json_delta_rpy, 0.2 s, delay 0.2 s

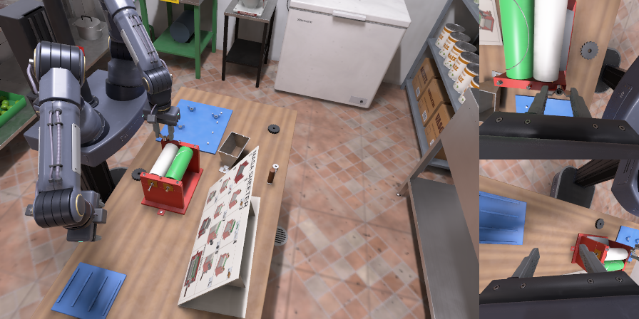R 355 -492 205, -15 40 -91, -31 85 42, 72. L 351 -97 160, 1 0 -100, -100 -7 -1, 39. Base. Camera 766 -820 933, -13 67 -73, 96 27 8

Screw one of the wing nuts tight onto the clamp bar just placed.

{"left": {"position": {"x": 0.1, "y": 0.1, "z": 0.0}, "rotation": {"roll": -0.3, "pitch": 0.2, "yaw": -16.9}, "grip": 0.25}}
